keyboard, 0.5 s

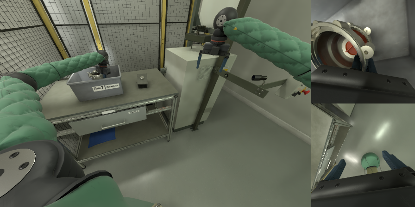R 301 222 578, 0 100 0, 90 0 -44, 110. L -471 440 859, -26 97 -2, 92 24 -30, 14. Camera 561, 0 64 77, 100 0 0

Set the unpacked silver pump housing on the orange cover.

R> d1 r1 s1 L> f3 s1 l2 z20
